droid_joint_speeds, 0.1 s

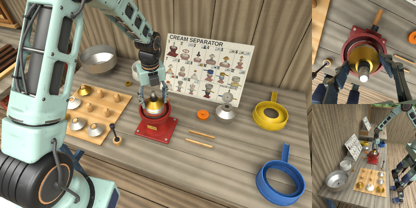R joints 8 38 -4 105 4 37 -45, 503 -98 170, 0 0 -100, 50 -87 0, 79. Torso joints 408. Base. Camera -82 -286 815, 65 20 -73, 23 -97 -7

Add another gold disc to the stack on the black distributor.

[0.00, 0.06, 0.01, -0.01, 0.00, -0.05, 0.00, 0.49, 0.000, 0.000, 0.000, 0.00]
